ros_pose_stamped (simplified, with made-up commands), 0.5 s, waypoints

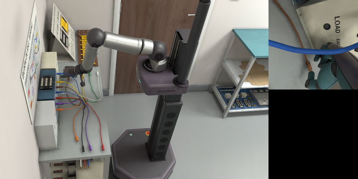R 563 -264 19, 1 -61 -79, 100 1 0, 16, tips 18 25 106, 17 69 108, 6 43 74, -10 40 66, -21 39 60. Base. Camera 494 1208 1295, -20 -70 -68, -98 17 11
pose: {position: {x: 0.5626, y: -0.2639, z: 0.0189}, orientation: {x: 0.666, y: 0.672, z: -0.227, w: 0.230}}
gripper: {position: 0.0164}
thumb: {thumb_x: 0.0176, thumb_y: 0.0248, thumb_z: 0.1060}
index: {index_x: 0.0174, index_y: 0.0694, index_z: 0.1077}
middle: {middle_x: 0.0064, middle_y: 0.0431, middle_z: 0.0741}
ring: {ring_x: -0.0097, ring_y: 0.0400, ring_z: 0.0659}
little: {little_x: -0.0213, little_y: 0.0393, little_z: 0.0597}
base: {forward: 0.0000, left: 0.0000, turn_left: 0.000}

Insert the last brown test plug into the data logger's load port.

pose: {position: {x: 0.5677, y: -0.2676, z: -0.0021}, orientation: {x: 0.720, y: 0.614, z: -0.246, w: 0.210}}
gripper: {position: 0.0081}
thumb: {thumb_x: 0.0176, thumb_y: 0.0298, thumb_z: 0.1060}
index: {index_x: 0.0174, index_y: 0.0632, index_z: 0.1077}
middle: {middle_x: 0.0064, middle_y: 0.0431, middle_z: 0.0742}
ring: {ring_x: -0.0098, ring_y: 0.0406, ring_z: 0.0649}
little: {little_x: -0.0206, little_y: 0.0393, little_z: 0.0595}
base: {forward: 0.0001, left: 0.0000, turn_left: 0.000}
